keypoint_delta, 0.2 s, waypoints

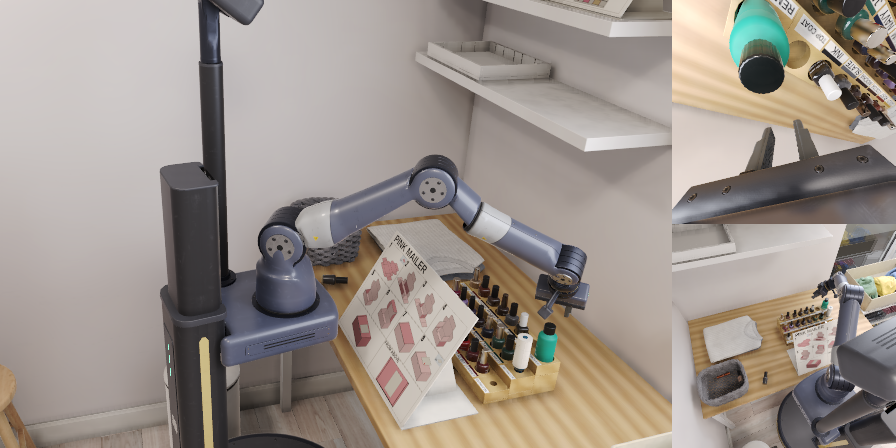R 576 869 1368, 23 83 51, -92 1 39, 29. Base. Camera 1034, 2 44 90, 100 -4 0

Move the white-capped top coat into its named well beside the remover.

R483470516485510496472508488 B500500500
